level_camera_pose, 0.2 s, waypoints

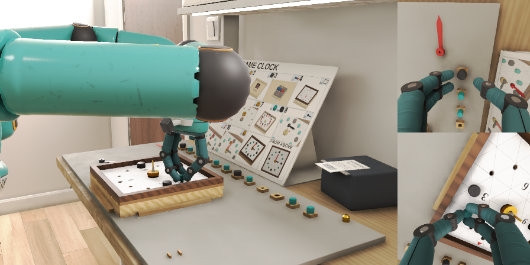R -32 276 829, -7 100 4, -88 -7 46, 0, tips 0 -7 144, 12 12 147, -12 5 145. L -43 283 1205, -7 100 -4, 88 8 46, 31, tips 0 24 145, 12 -24 146, -12 -24 147. Base. Camera 337, 0 22 97, 100 1 0
R492569457493600504412493546000t500500500i500500500m500500500 L489571551493600496588508546031t500500500i500500500m500500500 B500500500

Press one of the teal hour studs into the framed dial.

R492570457493600504412493546000t500505498i500493497m500498499
